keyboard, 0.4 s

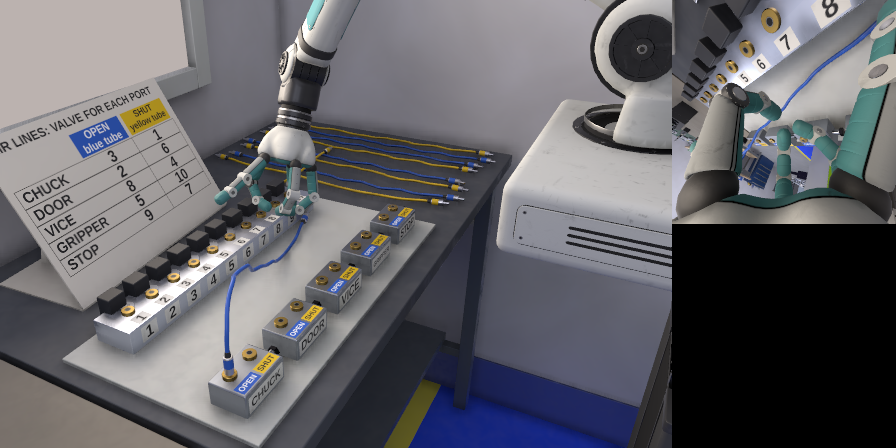R -109 476 925, -21 90 -38, 87 0 -49, 22, tips 0 -19 133, 113 -37 129, 11 15 133, -11 15 133, -112 -36 130. Base. Camera 1442, 0 47 88, 100 1 0

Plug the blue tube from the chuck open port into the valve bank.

> f5 w3
